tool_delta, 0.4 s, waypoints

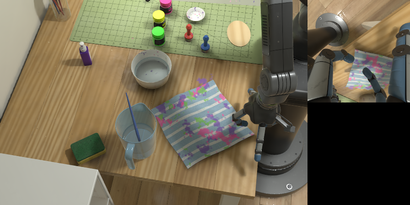R 234 1164 584, -11 99 1, -99 -11 3, 34, tips 0 -25 132, 112 0 131, 0 25 132, -114 0 130. Camera 1226, -5 86 50, 100 6 0

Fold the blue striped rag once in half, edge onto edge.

R499492559500500500501t500501500i503500497m500499500r498500499
